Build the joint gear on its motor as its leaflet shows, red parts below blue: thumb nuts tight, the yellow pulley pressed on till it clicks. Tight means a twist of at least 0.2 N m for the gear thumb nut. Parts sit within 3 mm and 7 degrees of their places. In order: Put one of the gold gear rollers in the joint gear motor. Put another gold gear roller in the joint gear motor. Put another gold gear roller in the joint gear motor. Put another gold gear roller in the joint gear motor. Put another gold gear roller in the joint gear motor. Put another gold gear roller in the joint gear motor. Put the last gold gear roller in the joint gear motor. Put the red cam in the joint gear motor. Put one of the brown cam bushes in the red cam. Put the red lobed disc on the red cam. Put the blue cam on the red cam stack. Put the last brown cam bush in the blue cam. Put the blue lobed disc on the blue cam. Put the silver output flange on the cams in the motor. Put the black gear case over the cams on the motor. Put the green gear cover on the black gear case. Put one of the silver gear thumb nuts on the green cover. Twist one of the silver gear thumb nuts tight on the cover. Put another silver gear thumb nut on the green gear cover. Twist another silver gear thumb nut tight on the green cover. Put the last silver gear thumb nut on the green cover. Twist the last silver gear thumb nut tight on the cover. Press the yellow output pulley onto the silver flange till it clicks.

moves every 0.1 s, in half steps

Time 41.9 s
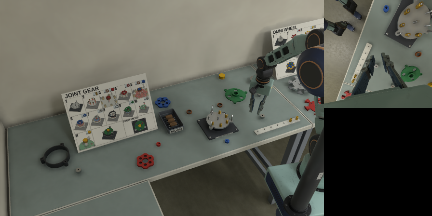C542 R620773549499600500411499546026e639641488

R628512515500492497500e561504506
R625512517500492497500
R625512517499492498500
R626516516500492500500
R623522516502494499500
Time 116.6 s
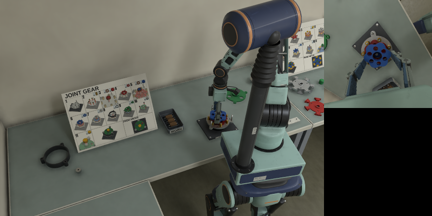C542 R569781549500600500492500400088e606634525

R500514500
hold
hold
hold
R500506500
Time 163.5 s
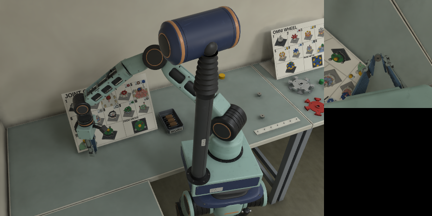C542 R424776489500600500492500400024e498662505

R595494551499478498500e568458546
R606494559499474498500e579454543
R608492558500474497500e581456536
R609492560500474497500
R611492561500474497500
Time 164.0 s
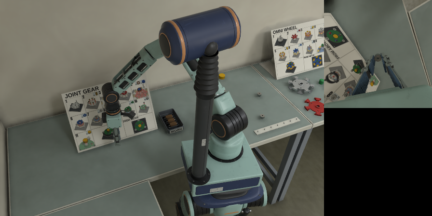C542 R451774504499600500515500401024e520649515

R612494560500474497500
R612494560500474497500
R609494560499474498500
R611492561500474497500e594480513
R611492558500474497500e592482507
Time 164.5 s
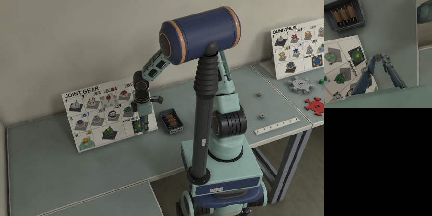C542 R481772521499600500539500408024e545641519

R611494558500474497500e590484499
R611494561500474497500e589486494
R609492560500474497500e588490493
R612492560499472498500
R612494560499474498500
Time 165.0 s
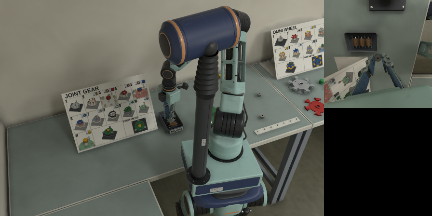C542 R511770537499600500561500421024e570637517

R611494558500474497500
R611494558502474499500
R612492560502474499500
R612492560500474497500
R609494560500472497500e576522484
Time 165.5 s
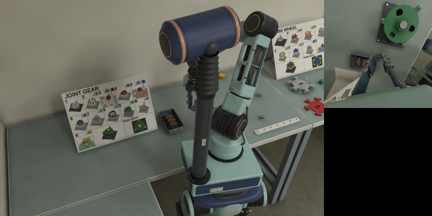C542 R541768553499600500578500438024e593639512

R607496556500474497500e573528487
R595502551502478499500
R575510541502482499500
R551516526500488497500
R525518513500494497500
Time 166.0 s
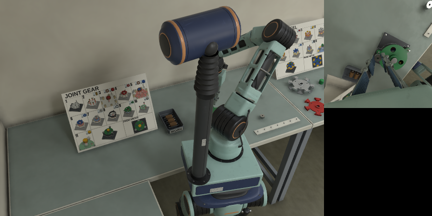C542 R564770565499600499589500454024e608647510

R506512505502498499500
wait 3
R500500500
hold
hold
R499504498
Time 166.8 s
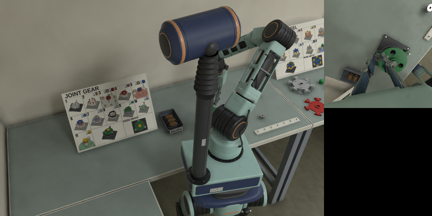C542 R565771566500600500589500454024e608647511

R496510495
R498514497
R499514498
R500514500
R500512500
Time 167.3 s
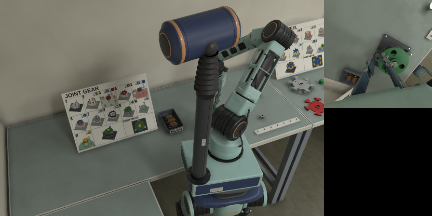C542 R565775565500600500589500454024e608649513

R500506500
hold
hold
R499498498
R499494498
hold
